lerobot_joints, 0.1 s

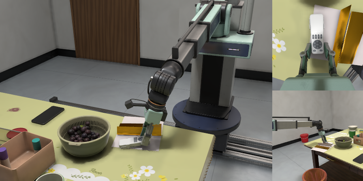R joints 2 82 171 163 -15 -75 -114, 862 -87 32, 12 -26 -96, -90 -43 0, 39. Torso joints 405. Camera 1691 247 637, -83 -36 -42, -39 92 -2
{"j1.pos": 2.0, "j2.pos": 81.7, "j3.pos": 170.8, "j4.pos": 163.1, "j5.pos": -15.4, "j6.pos": -74.5, "j7.pos": -114.4, "grip.pos": 40, "t1.pos": 405.0}

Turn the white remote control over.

{"j1.pos": 5.3, "j2.pos": 81.9, "j3.pos": 183.9, "j4.pos": 176.2, "j5.pos": -2.5, "j6.pos": -80.7, "j7.pos": -120.5, "grip.pos": 38, "t1.pos": 404.9}
